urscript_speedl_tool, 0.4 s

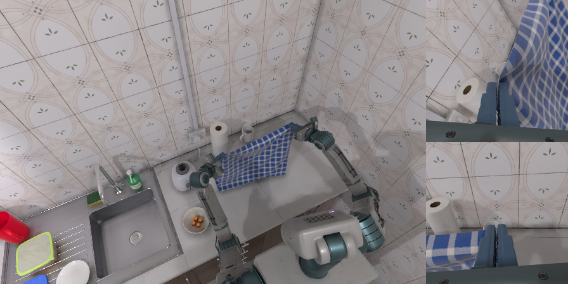R 337 978 881, -48 33 81, 86 0 51, 2. L -32 997 720, 48 31 82, 55 63 -56, 2. Camera 2236, -6 77 63, 100 8 0

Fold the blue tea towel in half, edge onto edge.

speedl(in_tool([0.149, 0.011, 0.009, 0.09, 0.02, -0.03]), a=5) # right
rq_move(251) # right
speedl(in_tool([0.071, -0.128, -0.008, 0.14, -0.12, 0.20]), a=5) # left
rq_move(255) # left
